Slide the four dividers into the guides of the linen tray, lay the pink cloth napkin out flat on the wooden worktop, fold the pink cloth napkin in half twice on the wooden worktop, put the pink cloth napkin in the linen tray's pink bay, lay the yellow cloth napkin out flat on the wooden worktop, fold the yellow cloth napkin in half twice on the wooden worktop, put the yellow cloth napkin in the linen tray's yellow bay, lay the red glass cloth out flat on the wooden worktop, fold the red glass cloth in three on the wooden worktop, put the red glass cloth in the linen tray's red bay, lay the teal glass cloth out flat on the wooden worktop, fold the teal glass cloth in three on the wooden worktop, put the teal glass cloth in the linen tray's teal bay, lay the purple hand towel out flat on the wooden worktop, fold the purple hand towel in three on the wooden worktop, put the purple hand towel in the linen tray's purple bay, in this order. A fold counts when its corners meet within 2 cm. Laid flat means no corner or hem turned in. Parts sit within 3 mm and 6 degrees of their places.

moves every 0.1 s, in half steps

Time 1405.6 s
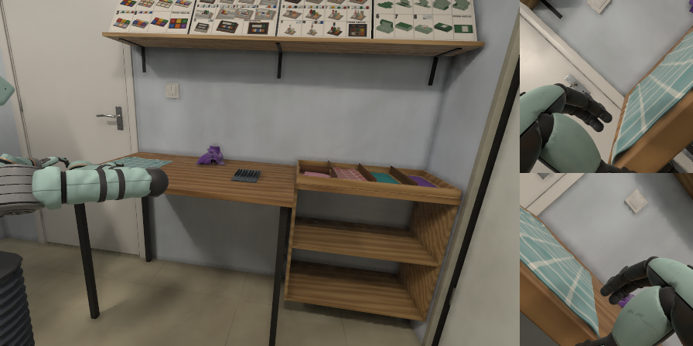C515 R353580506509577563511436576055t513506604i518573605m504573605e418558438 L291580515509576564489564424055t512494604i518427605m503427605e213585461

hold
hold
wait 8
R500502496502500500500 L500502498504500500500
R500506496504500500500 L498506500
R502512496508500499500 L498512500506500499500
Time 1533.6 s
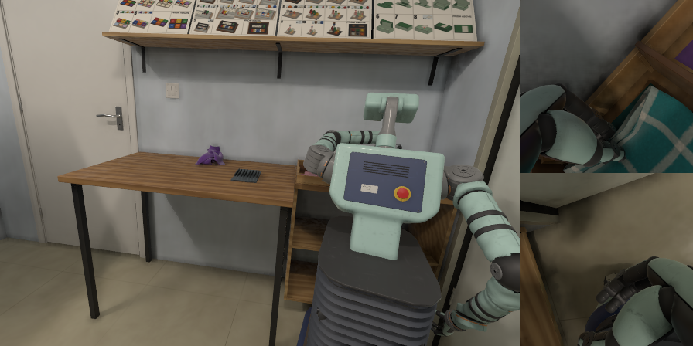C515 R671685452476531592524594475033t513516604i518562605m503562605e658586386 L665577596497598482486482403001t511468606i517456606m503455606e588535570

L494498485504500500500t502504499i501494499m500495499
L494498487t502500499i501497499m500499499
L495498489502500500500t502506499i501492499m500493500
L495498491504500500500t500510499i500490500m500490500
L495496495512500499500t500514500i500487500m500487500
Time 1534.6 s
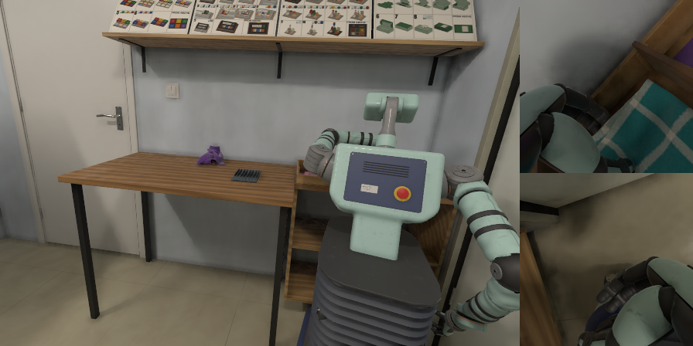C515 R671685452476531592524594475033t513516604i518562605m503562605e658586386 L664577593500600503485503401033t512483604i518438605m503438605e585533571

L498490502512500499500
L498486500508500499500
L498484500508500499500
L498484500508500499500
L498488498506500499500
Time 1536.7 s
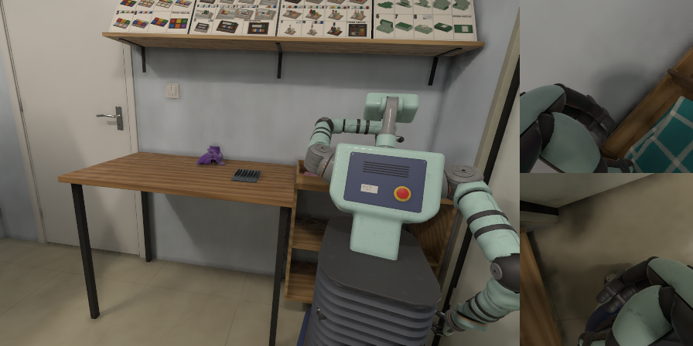C515 R671685452476531592524594475033t513516604i518562605m503562605e658586386 L656555586503599515479515403033t512483604i518438605m503438605e575519570

L468466470498510500500
L470464469498508500500
L470462467500508502500
L468462468500510502500
L468464470498510500500
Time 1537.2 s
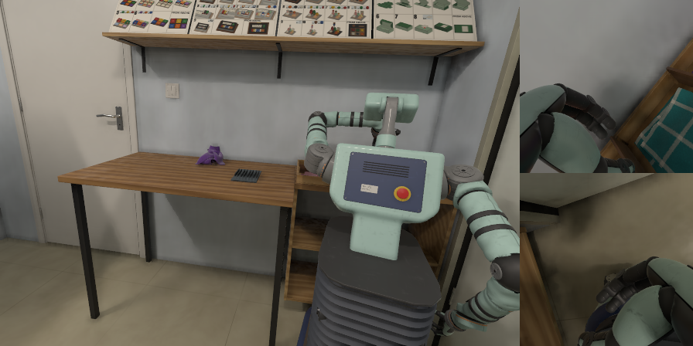C515 R671685452476531592524594475033t513516604i518562605m503562605e658586386 L648546578504599515470515406033t512483604i518438605m503438605e566513569

L470464469498508500500
L470464471500508500500
L473466473500510500500
L475472475498508502500
L479478478498504502500
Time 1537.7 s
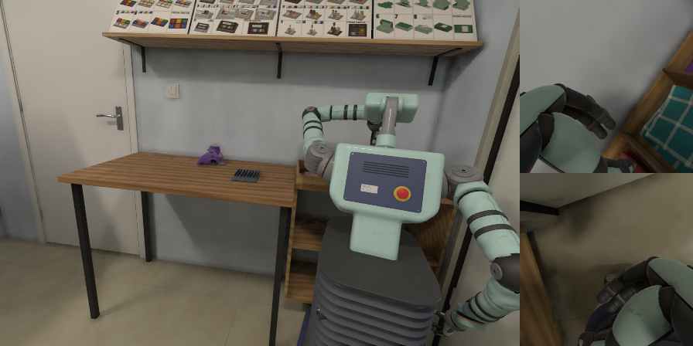C515 R671685452476531592524594475033t513516604i518562605m503562605e658586386 L641538570506599514462515409033t512483604i518438605m503438605e558507566

L488486487500502500500
hold
hold
hold
hold
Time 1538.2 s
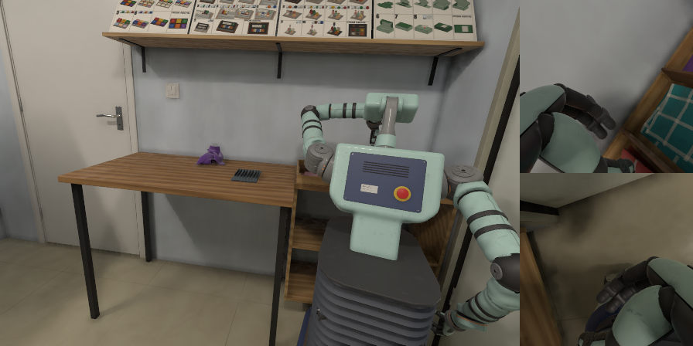C515 R671685452476531592524594475033t513516604i518562605m503562605e658586386 L640536569506599514461515409033t512483604i518438605m503438605e557506566

B496499500
B486497500
B472495500
B458492500
L497490488 B449490500
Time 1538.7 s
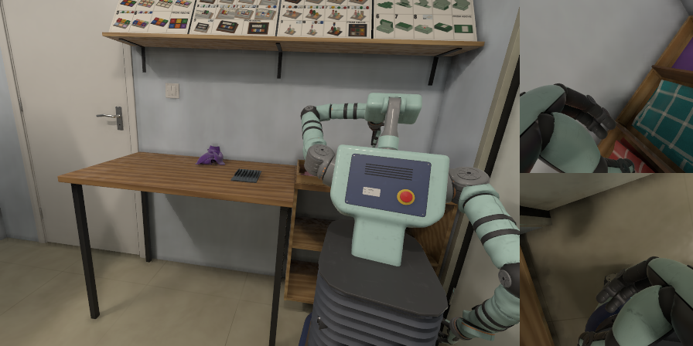C515 R669685441476531592524594475033t513516604i518562605m503562605e656586374 L637537558506599513461514409033t512483604i518438605m503438605e555506554

B447489500
B449490500
B455491500
B466493500
B480496500
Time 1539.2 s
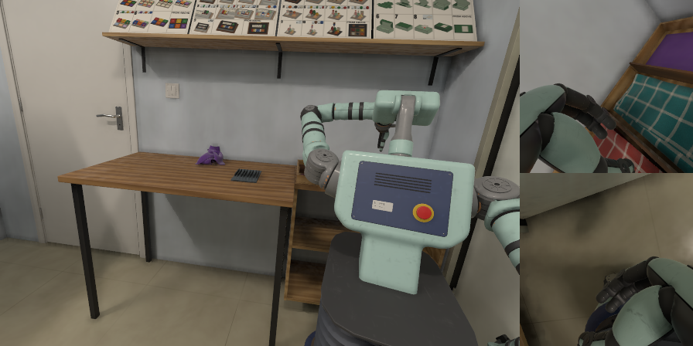C515 R665685414476530592524594475033t513516604i518562605m503562605e653586349 L633536531506599514461515409033t512483604i518438605m503438605e551507529

hold
hold
hold
hold
hold
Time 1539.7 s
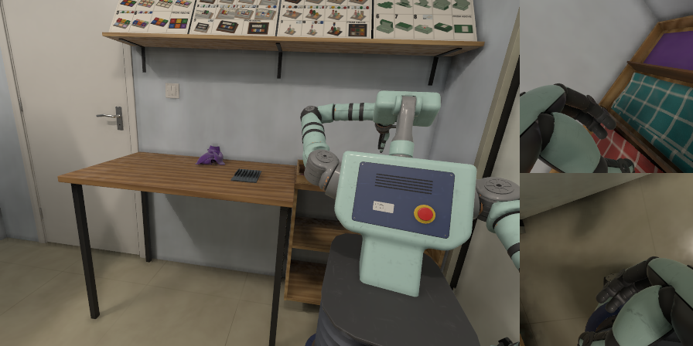C515 R665685413476531592524594475033t513516604i518562605m503562605e652586347 L633537531506599513461514409033t512483604i518438605m503438605e551506527

hold
hold
hold
hold
hold
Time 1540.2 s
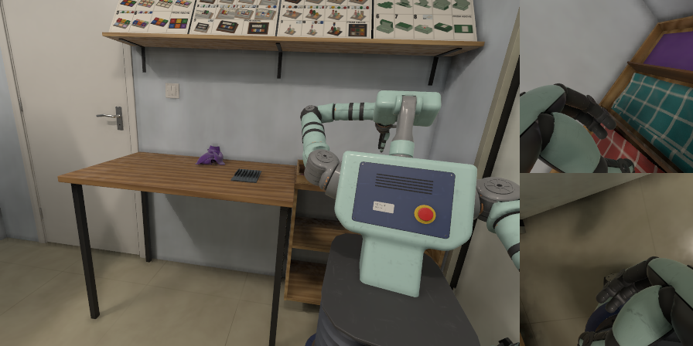C515 R665685413476531592524594475033t513516604i518562605m503562605e652586347 L633536530506599513461515409033t512483604i518438605m503438605e551506527

L506508501502498500500
L515520506
L523528509502496500500
L528532513504492498500
L530536513504492498500
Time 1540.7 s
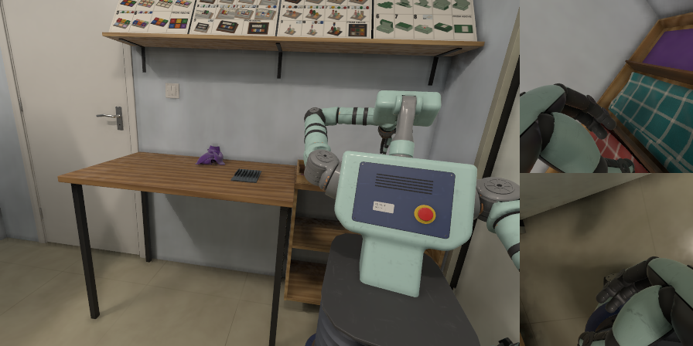C515 R665685413476531592524594475033t513516604i518562605m503562605e652586347 L638543533505599516465517408033t512483604i518438605m503438605e556509528

L530540513504494498500
L530540515504494498500
L528540517506494499500
L526540513506494499500
L523540507504494498500
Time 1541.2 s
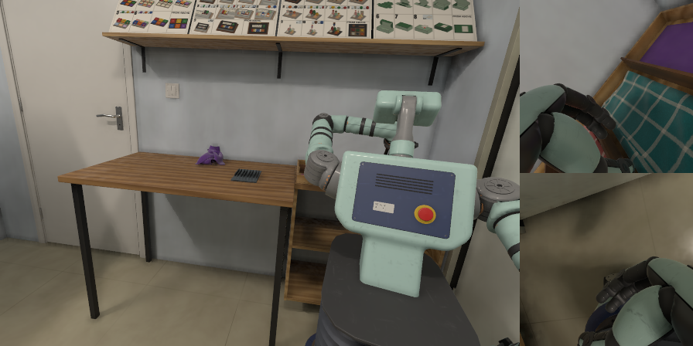C515 R665685413476531592524594475033t513516604i518562605m503562605e652586347 L647554537505598520471520407033t512483604i518438605m503438605e566514530

L521538504
L516536502
L514536500
L512536501
L510534501
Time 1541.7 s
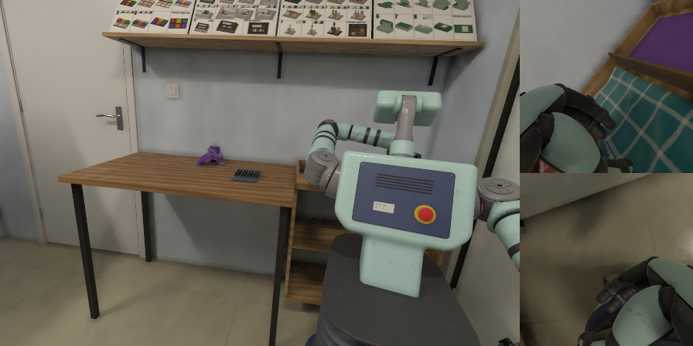C515 R665685413476531592524594475033t513516604i518562605m503562605e652586347 L652566538505598520472521406033t512483604i518438605m503438605e572521531

L508532501e513532507
L504526500
L502522498
L500520498
L498514498
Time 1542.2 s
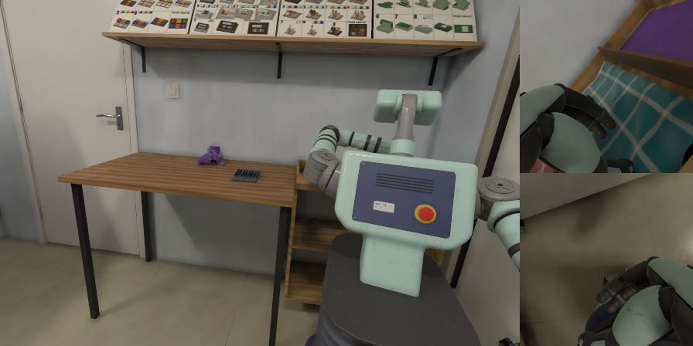C515 R665685413476531592524594475033t513516604i518562605m503562605e652586347 L654574538505598520472521406033t512483604i518438605m503438605e574526532

L498510498
L498508498
L498504498
hold
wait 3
L498498500
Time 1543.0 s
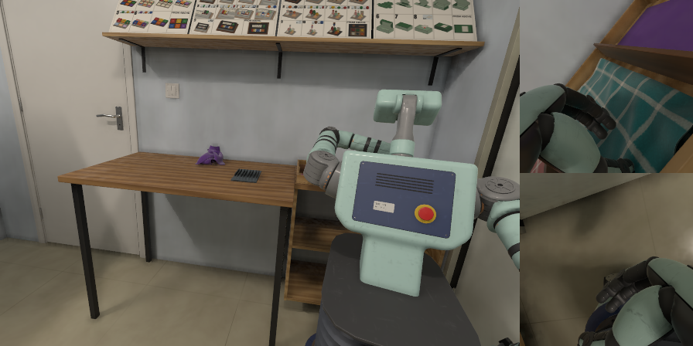C515 R665685413476531592524594475033t513516604i518562605m503562605e652586347 L654576538506598520472521406033t512483604i518438605m503438605e574528532

hold
L498498498
L498498498
L498498498
L498500498
hold
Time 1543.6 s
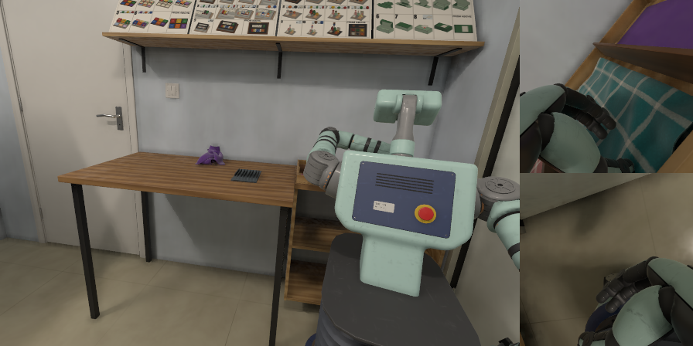C515 R665685413476531592524594475033t513516604i518562605m503562605e652586347 L654577538506598520472521406033t512483604i518438605m503438605e574528532

hold
L498498498
L494498499
L492498501
L492498501
L492500501
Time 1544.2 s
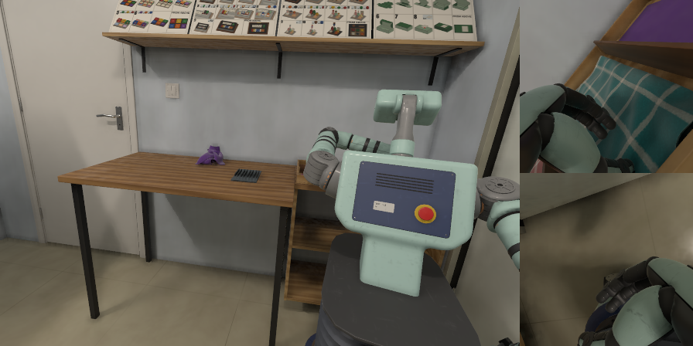C515 R665685413476531592524594475033t513516604i518562605m503562605e652586347 L653577539506598520472521406033t512483604i518438605m503438605e573528533

L490500501
L490498501
L490498501
L492498501
L492498501
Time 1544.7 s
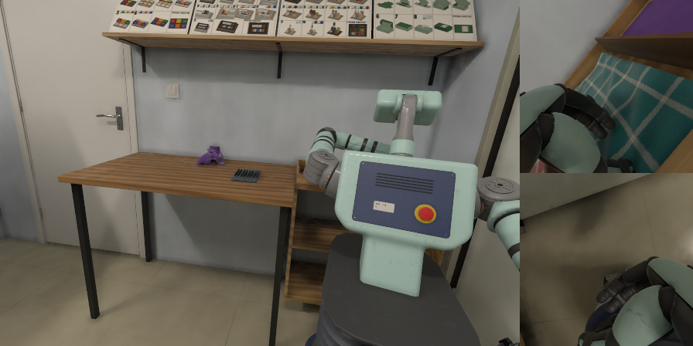C515 R665685413476531592524594475033t513516604i518562605m503562605e652586347 L651578539506598520472521406033t513483604i518438605m503438605e571529533

L492498501
L494498501
L496498498
hold
Lt500501501i500500501
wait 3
L498496500t499502500
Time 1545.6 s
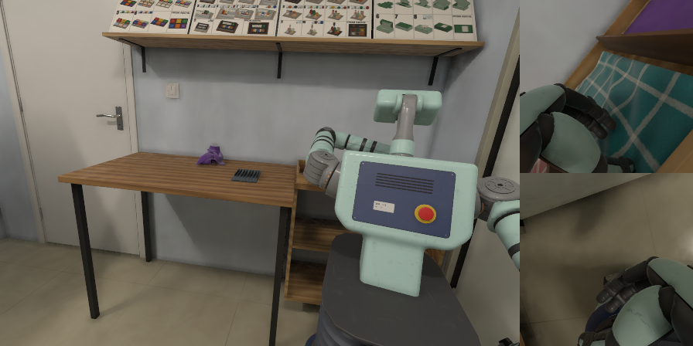C515 R665685413476531592524594475033t513516604i518562605m503562605e652586347 L650578539506598520472521406033t513483605i518437606m503438605e571529534

hold
L498494500
L498490498
L498488498
L498490498t500500499
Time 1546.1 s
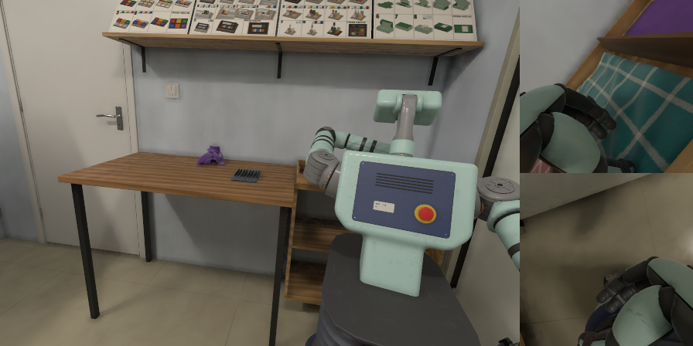C515 R665685413476531592524594475033t513516604i518562605m503562605e652586347 L650577540506598520472521406034t513484605i518437606m503438605e570528533

Lt500499500
hold
hold
L496488498
L494478497498502500500
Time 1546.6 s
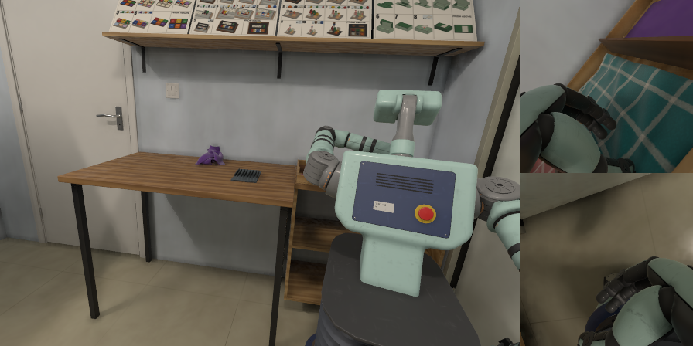C515 R665685413476531592524594475033t513516604i518562605m503562605e652586347 L649575540506598520472521406033t513484605i518437606m503438605e570527533

L494468497
L492462497498502500500
L491460495498502500500
L493462495496502500500
L494468497496502500500
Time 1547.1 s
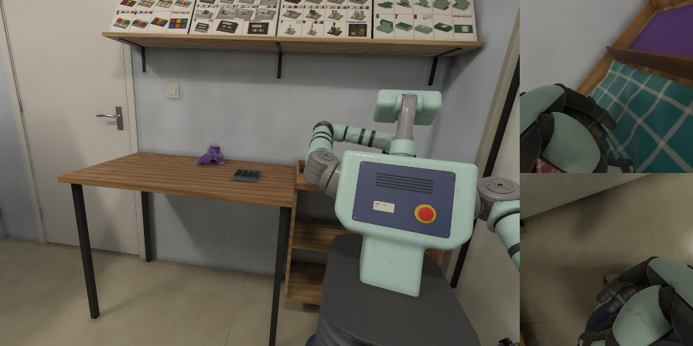C515 R665685413476531592524594475033t513516604i518562605m503562605e652586347 L648566539506598517470518406033t513484605i518437606m503438605e567522533

L494476497
L496486498500502500500
hold
hold
L498498498
L496496498
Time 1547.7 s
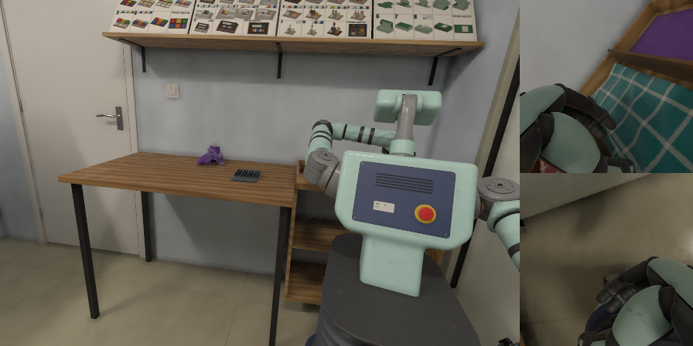C515 R665685413476531592524594475033t513516604i518562605m503562605e652586347 L647564539506598517469518407033t513484605i518437606m503438605e566521532

L491486495
L483476494500502500500
L474464489498504502500
L468454486498506502500
L466450486498506500500
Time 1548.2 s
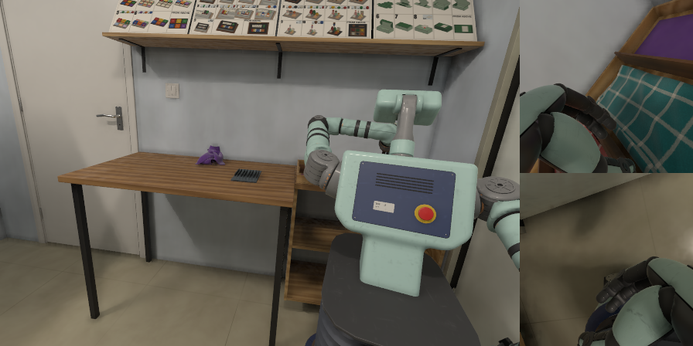C515 R665685413476531592524594475033t513516604i518562605m503562605e652586347 L642555536505599516465517408033t513484605i518437606m503438605e561516532

L466450488498504500500
L467452490498504502500
L469454490498506502500
L475460491
L481468492498502500500
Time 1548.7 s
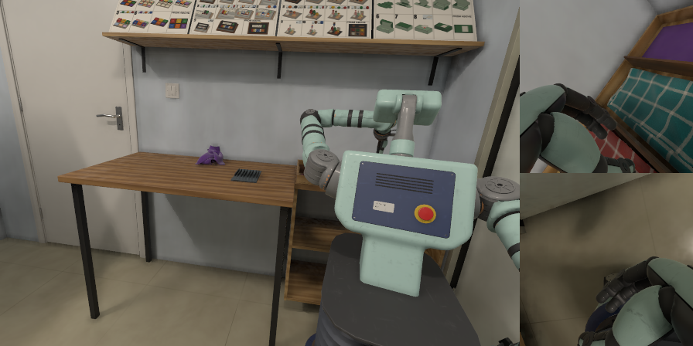C515 R665685413476531592524594475033t513516604i518562605m503562605e652586347 L634544534506599514462515409033t513484605i518437606m503438605e551510529

L489482495
hold
hold
hold
hold
L506508499
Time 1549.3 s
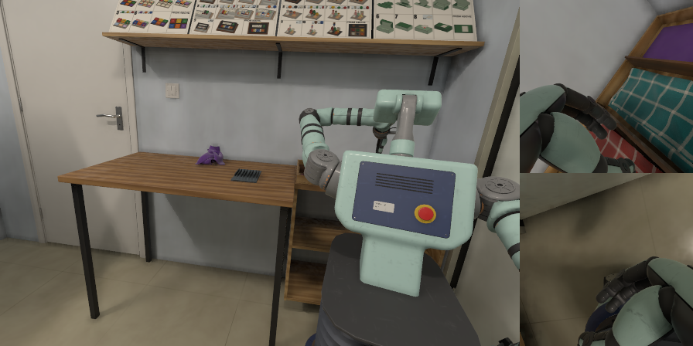C515 R665685413476531592524594475033t513516604i518562605m503562605e652586347 L633543534505599514461515409033t513484605i518437606m503438605e550509529

L516520502502498500500
L523532505502494500500
L525540505504492498500
L527542505504494498500
L527542507504494498500e537528510
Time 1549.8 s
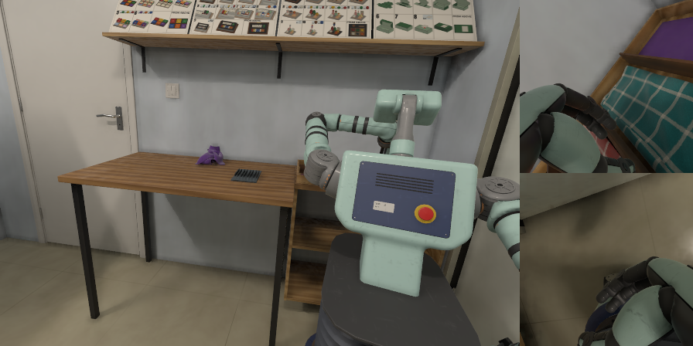C515 R665685413476531592524594475033t513516604i518562605m503562605e652586347 L640554536505599516466517407033t513484605i518437606m503438605e558513530

L529544509504492498500e539532509
L529542507506492497500
L525542507
L521540506504496498500
L516540502
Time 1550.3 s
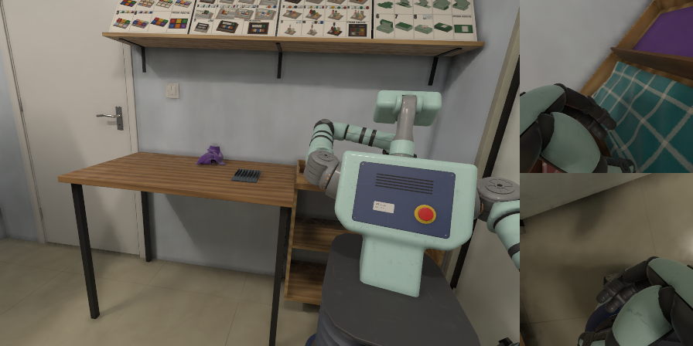C515 R665685413476531592524594475033t513516604i518562605m503562605e652586347 L647565538505598520472521406033t513484605i518437606m503438605e567520532

L514536500
L510530501500500500500
L506528499
L502522500
L498516498
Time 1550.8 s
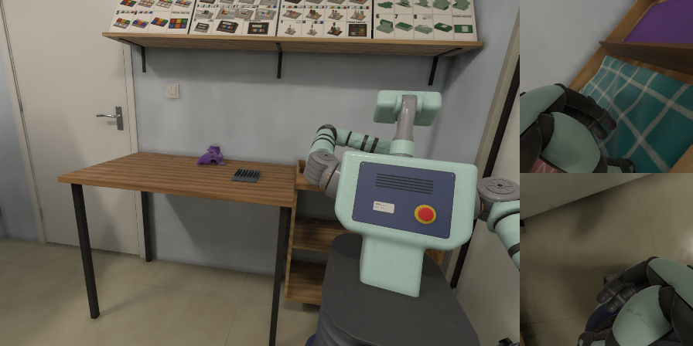C515 R665685413476531592524594475033t513516604i518562605m503562605e652586347 L650575538505598520472521406033t513484605i518437606m503438605e571525533

L498512498
L498508498
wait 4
L498498498
hold
hold
L498500500
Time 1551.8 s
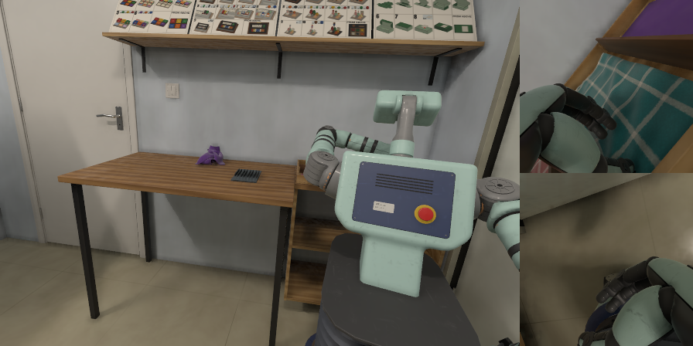C515 R665685413476531592524594475033t513516604i518562605m503562605e652586347 L650577538505598520472521406033t513484605i518437606m503438605e571527533

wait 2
L498498498
hold
L500498498
L500498498
L498500498
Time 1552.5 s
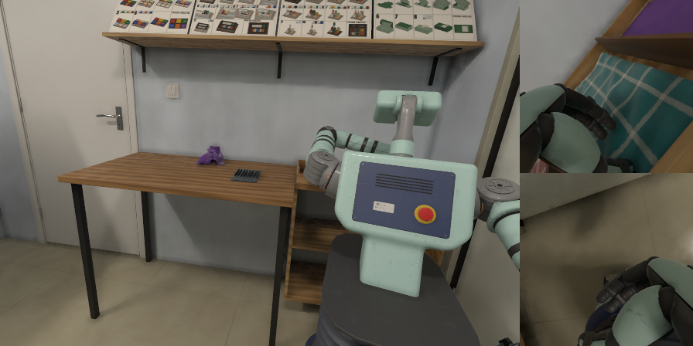C515 R665685413476531592524594475033t513516604i518562605m503562605e652586347 L650577538505598520472521406033t513484605i518437606m503438605e572527533

L496500498
L494498501
L492498501
L490498501
L490498501
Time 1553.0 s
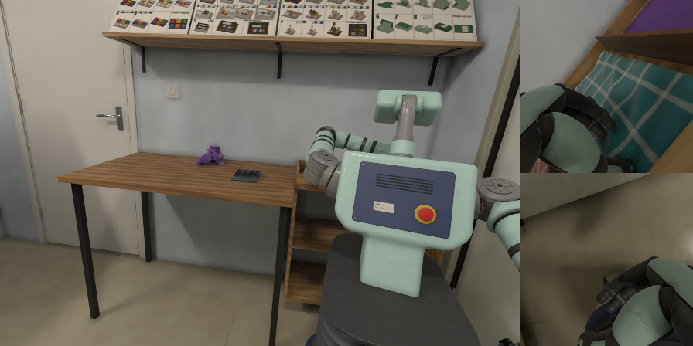C515 R665685413476531592524594475033t513516604i518562605m503562605e652586347 L649578539506598520472521406033t513483605i518437606m503438605e570528533

L490498501t499501499
L492498501
L492498501
L492498501
L490498501t499501500
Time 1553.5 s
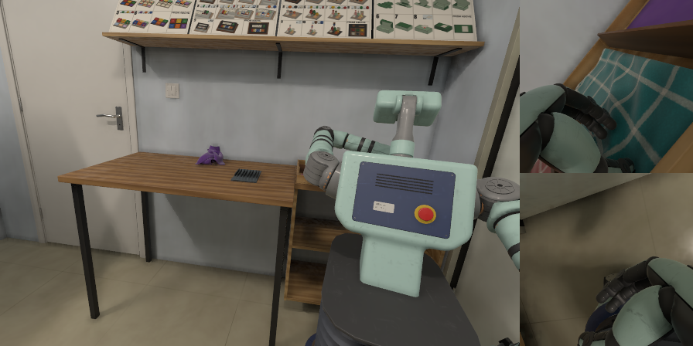C515 R665685413476531592524594475033t513516604i518562605m503562605e652586347 L647578539506598520472521406033t513483604i518437606m503438605e569528534

hold
hold
Lt498502501
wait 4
L496496500
hold
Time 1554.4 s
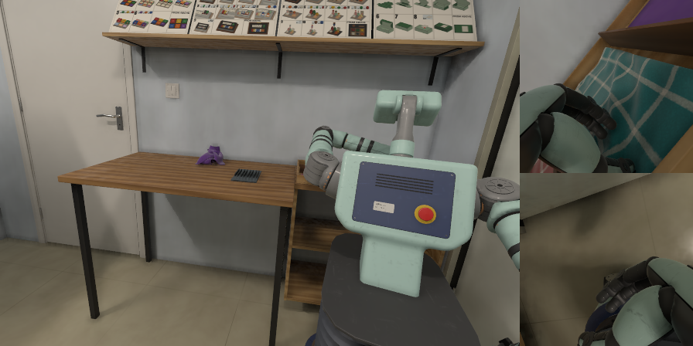C515 R665685413476531592524594475033t513516604i518562605m503562605e652586347 L647578539505598520472521406033t513483605i518437606m503438605e568527534

L498494498
L498494498
L498490498
L498488498t501499500
hold
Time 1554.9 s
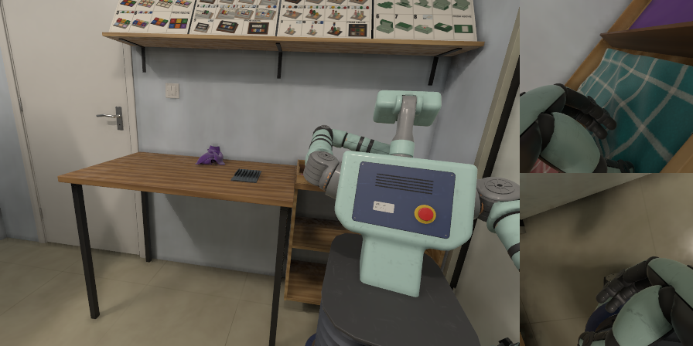C515 R665685413476531592524594475033t513516604i518562605m503562605e652586347 L647576539505598520472521406034t512485605i518437606m503438605e568527534

hold
hold
L498482498500502500500
L498466496498502500500
L493456495498502500500
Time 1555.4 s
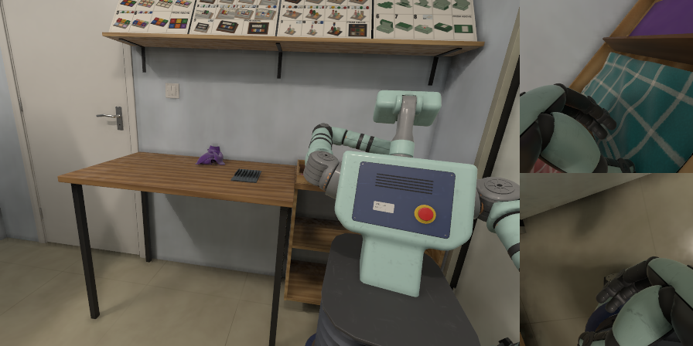C515 R665685413476531592524594475033t513516604i518562605m503562605e652586347 L646572539505598519471520406034t512484605i518437606m503438605e567525533

L491450495498504500500
L487448493496504500500
L483446490496504500500
L479448490498506500500
L475448491498506500500
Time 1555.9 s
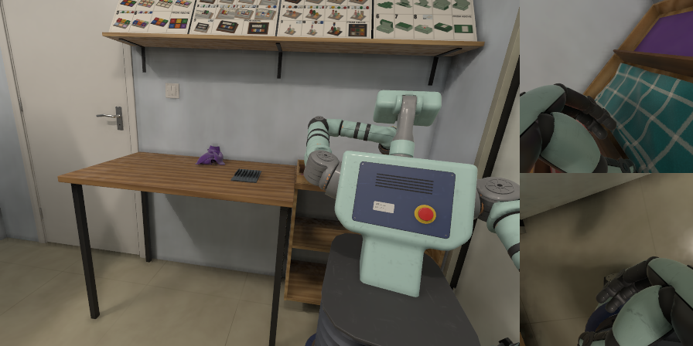C515 R665685413476531592524594475033t513516604i518562605m503562605e652586347 L642558537506598517467518407034t512484605i518437606m503438605e561518532

L471450489496506500500
L470452487498506502500
L472454487498504502500
L476454489498504500500
L481458490498504500500
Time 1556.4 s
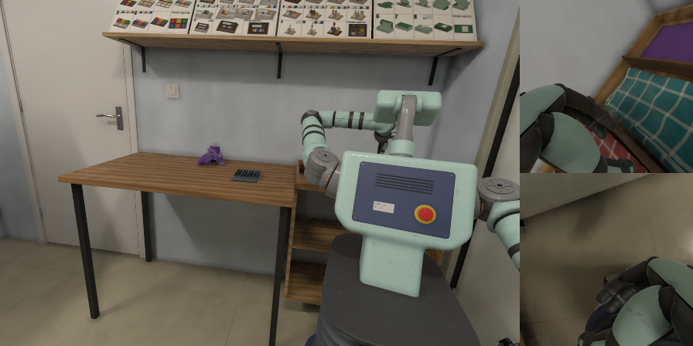C515 R665685413476531592524594475033t513516604i518562605m503562605e652586347 L635546534506599514462516409034t513484605i518437606m503438605e552511530

L483466492498504502500
L489480495
L496492498500500500500
hold
hold
L508508499500498500500
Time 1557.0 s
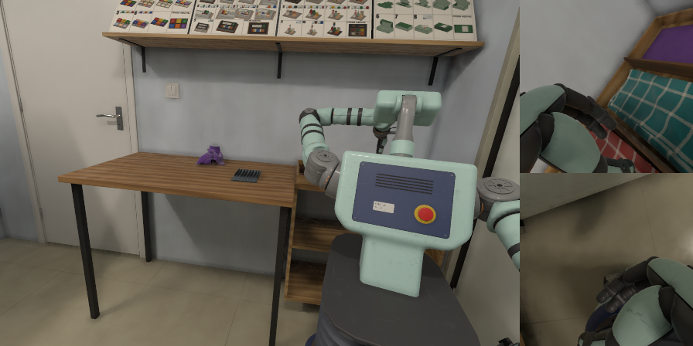C515 R665685413476531592524594475033t513516604i518562605m503562605e652586347 L634543534506599513461515409034t513484605i518437606m503438605e550509529

L520518500502496500500
L531526502504496500500
L537530504504494498500
L539536503504494498500
L539538503504494498500
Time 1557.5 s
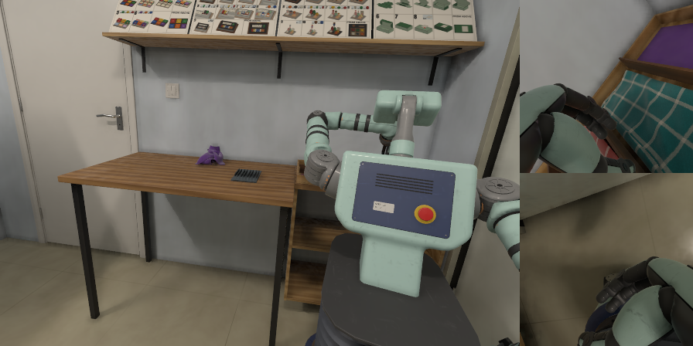C515 R665685413476531592524594475033t513516604i518562605m503562605e652586347 L642551535506599516465517408034t513484605i518437606m503438605e560512529

L539538503504494500500
L539536503504494500500e547528504
L536534502504494498500
L534536502504494498500
L532536502504496498500
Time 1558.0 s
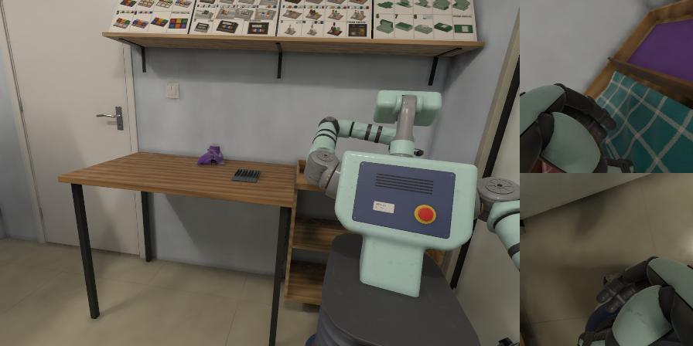C515 R665685413476531592524594475033t513516604i518562605m503562605e652586347 L653562536505598519471520406034t513484605i518437606m503438605e573518529

L530534500502498498500
L526532501
L522532499
L518528498
L514524498
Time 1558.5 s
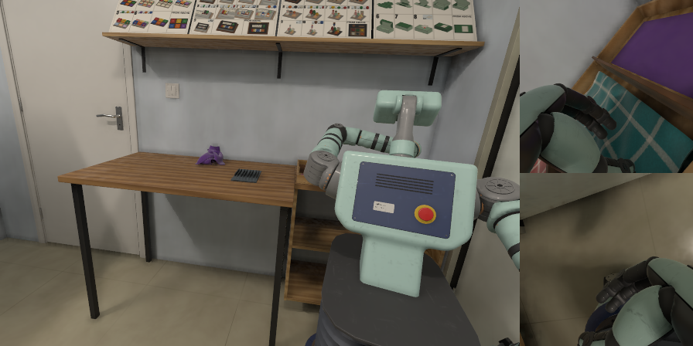C515 R665685413476531592524594475033t513516604i518562605m503562605e652586347 L661572537505598520472521406034t513484605i518437606m503438605e581524529

L508520499
L504516500
L500510500
L500506500
L500502498
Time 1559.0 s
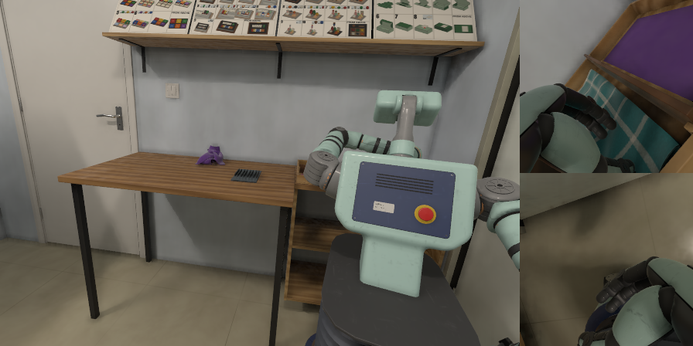C515 R665685413476531592524594475033t513516604i518562605m503562605e652586347 L663577537505598520472521406034t513484605i518437606m503438605e583527529

hold
hold
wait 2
L496498500
hold
L498500498
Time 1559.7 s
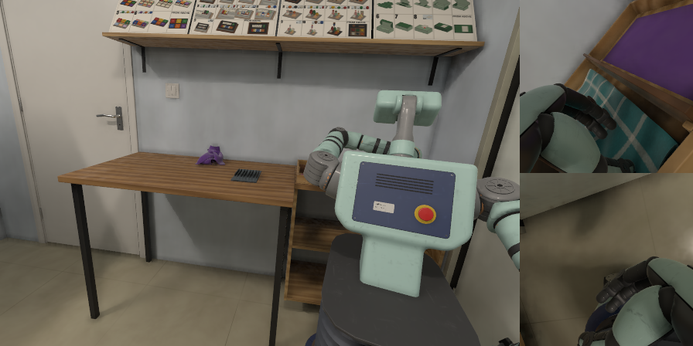C515 R665685413476531592524594475033t513516604i518562605m503562605e652586347 L663577537506598520472521406034t513484605i518437606m503438605e583528529

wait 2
L498498498
hold
L498498498
L498498498
L498500498
hold
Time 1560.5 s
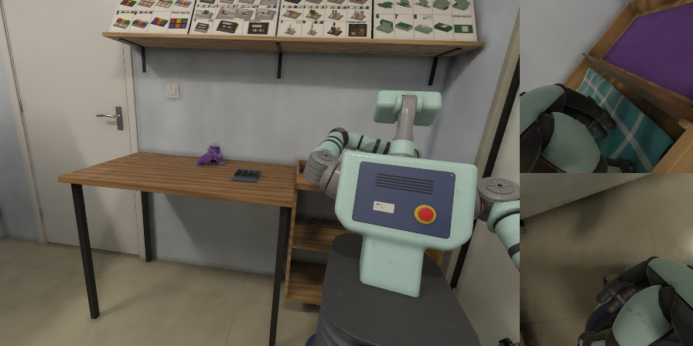C515 R665685413476531592524594475033t513516604i518562605m503562605e652586347 L663578537506598520472521406033t512484605i518437606m503438605e583528529

L500498498
L504498498
L506498497
L506498497
L506498497
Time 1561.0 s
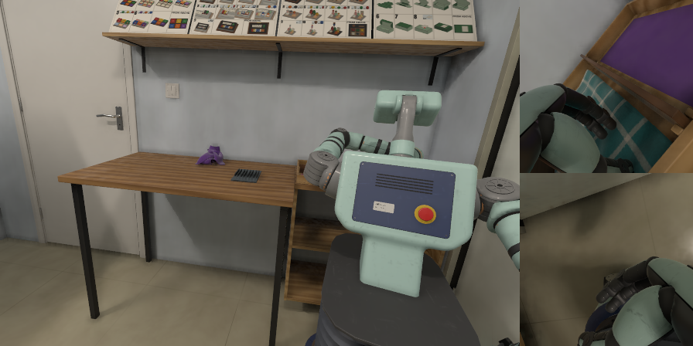C515 R665685413476531592524594475033t513516604i518562605m503562605e652586347 L664578536505598520472521406033t512483605i518437606m503438605e584528528

L506498497t502501499
L506498497
L506498497
L504496498t502501500
L504496498
